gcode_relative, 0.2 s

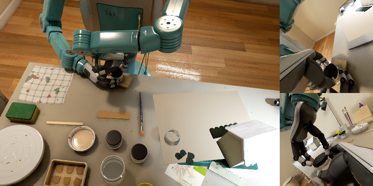R 386 10 791, -26 94 -21, 96 27 7, 47, tips 16 15 124, 21 77 125, 4 78 125. L 385 14 826, -2 2 -100, 61 -79 -3, 50, tips 15 -14 124, 22 -80 126, 4 -79 125. Camera 926 113 1485, -55 1 -83, -9 99 8

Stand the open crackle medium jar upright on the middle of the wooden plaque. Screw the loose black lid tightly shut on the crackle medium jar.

T1 G91 G1 X0.0 Y0.0 Z0.0 A0.0 B0.0 C0.0 S32.4
T2 G91 G1 X-0.4 Y0.1 Z0.1 A0.0 B0.0 C0.0 S31.2
T2 M100 (thumb) 1.5 -17.5 -4.3
T2 M100 (index) -0.5 11.1 -2.3
T2 M100 (middle) -0.3 6.0 -1.4
